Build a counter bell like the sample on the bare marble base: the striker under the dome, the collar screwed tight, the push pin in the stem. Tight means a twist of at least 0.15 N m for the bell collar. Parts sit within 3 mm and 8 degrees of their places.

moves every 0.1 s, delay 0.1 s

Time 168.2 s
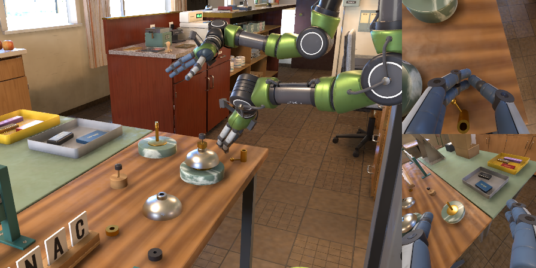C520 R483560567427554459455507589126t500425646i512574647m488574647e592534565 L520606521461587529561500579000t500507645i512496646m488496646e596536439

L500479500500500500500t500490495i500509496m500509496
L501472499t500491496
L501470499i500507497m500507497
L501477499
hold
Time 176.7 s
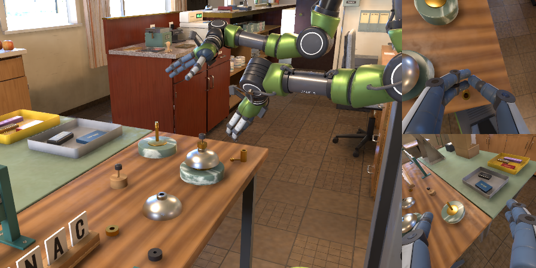C520 R483560567427554459455507589126t500425646i512574647m488574647e592534565 L529595514463587531564500577001t500510645i512492646m488492646e607533431

L519499486500502500500
R500499500 L510499492
hold
hold
hold
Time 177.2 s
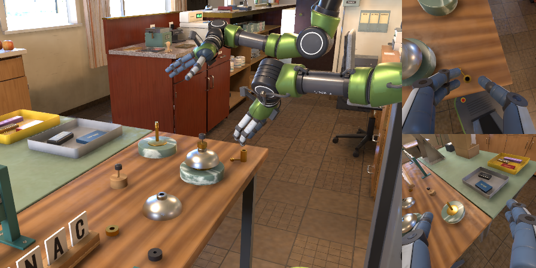C520 R483560567427554459455507589126t500425646i512574647m488574647e592534565 L533594510463587532565500576031t500525645i512477647m488477647e611531429

hold
L501512499
L501524499
L501532499
L501532499
L501522500
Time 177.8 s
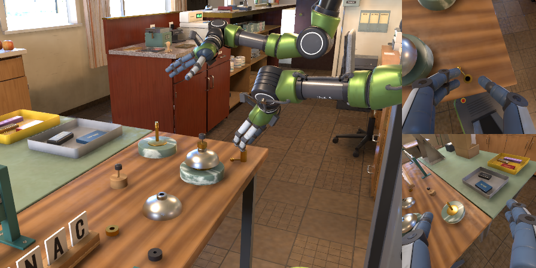C520 R483560567427554459455507589126t500425646i512574647m488574647e592534565 L533601510463587532565500576031t500525645i512477647m488477647e610532430

L501512500
hold
Lt500497500i500504500m500504500
Lt500496500i500505500m500505500
Lt500496500i500505500m500505500
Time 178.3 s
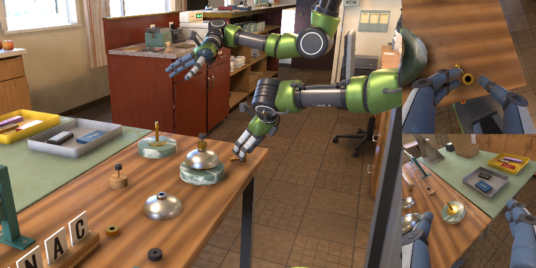C520 R483560567427554459455507589126t500425646i512574647m488574647e592534565 L534606510463587532565500576028t500524645i512478647m488478647e609532430

Lt500496500i500505500m500505500
Lt500496500i500505500m500505500
Lt500496500i500505500m500505500
Lt500496500i500505500m500505500
Lt500496501i500505500m500505500
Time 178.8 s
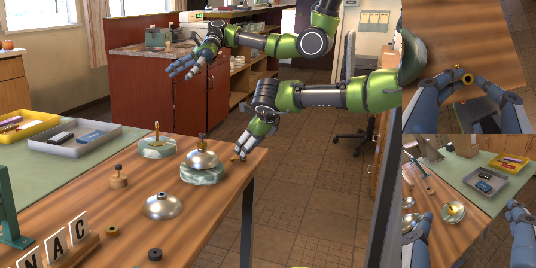C520 R483560567427554459455507589126t500425646i512574647m488574647e592534565 L533606510463587532565500576015t500517645i512485647m488486647e609532430

Lt500501501i500501500m500506500
Lt500497499i500503499m500503499
Lt500492496i500506497m500505497
hold
hold
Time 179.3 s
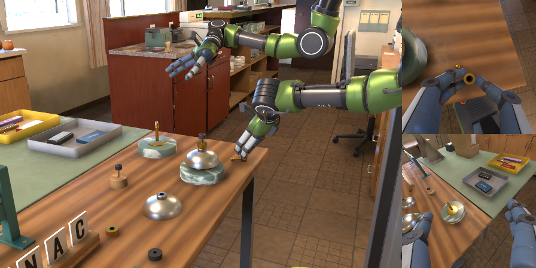C520 R483560567427554459455507589126t500425646i512574647m488574647e592534565 L534606510463587532565500576011t500516645i512487647m488488647e609532430

Lt500493498i500507498m500505499
L500498499500501500500m500506498
L500489499
L500478499500500500500
L501471500
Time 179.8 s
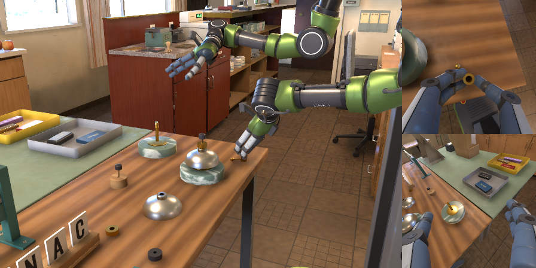C520 R483560567427554459455507589126t500425646i512574647m488574647e592534565 L533604510464587532566500575010t500516645i512487647m488488646e610532430

L501470500
L501478500
L501487499
Lt500491497i500508497
Lt500490496m500507498
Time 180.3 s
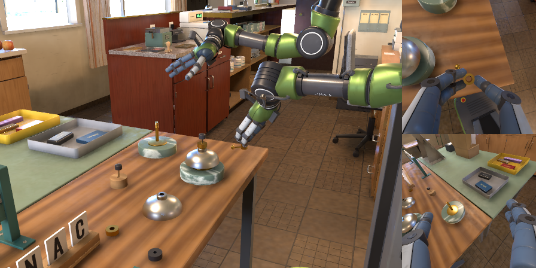C520 R483560567427554459455507589126t500425646i512574647m488574647e592534565 L533596510463588532565500576010t500516645i512487647m488488646e611531429

Li500509496m500507497
Lt500490496
L499499500
L490496503
L477492506
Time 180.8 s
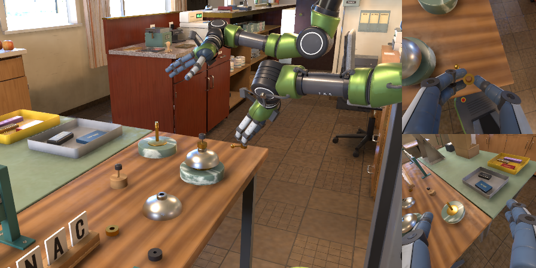C520 R483560567427554459455507589126t500425646i512574647m488574647e592534565 L533595510463588532565500576009t500515645i512488646m488489646e611531429

L461488509
L448484512499500500500
L438481514
L433479516498500499500
L431479516
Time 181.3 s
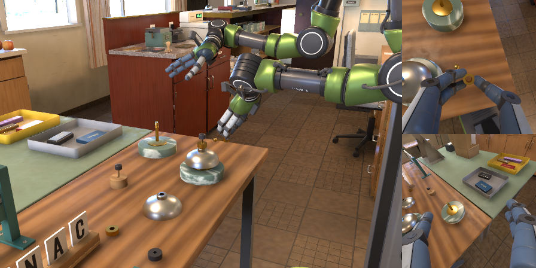C520 R483560567427554459455507589126t500425646i512574647m488574647e592534565 L515590515464588531565500576009t500515645i512488646m488489646e596536441

L431478516
L431478516499499500500
L432478515498499500500
L433478515
L437480514
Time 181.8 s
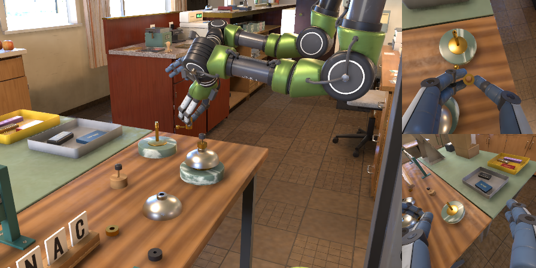C520 R483560567427554459455507589126t500425646i512574647m488574647e592534565 L488582521464589529565501576009t500515645i512488646m488489646e571535454

L448488512
L462497509
L478501505
L490501502
hold
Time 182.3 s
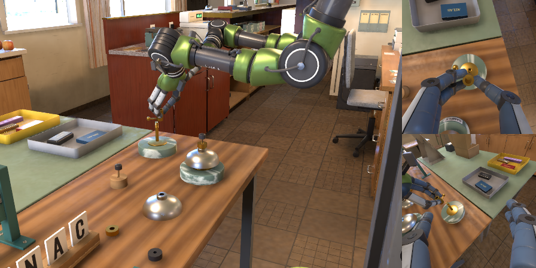C520 R483560567427554459455507589126t500425646i512574647m488574647e592534565 L470580525465589529565501576008t500514645i512489646m488489646e557532460

hold
hold
hold
L500499500499500500500
L500500501498500499500
L499500503497500497500
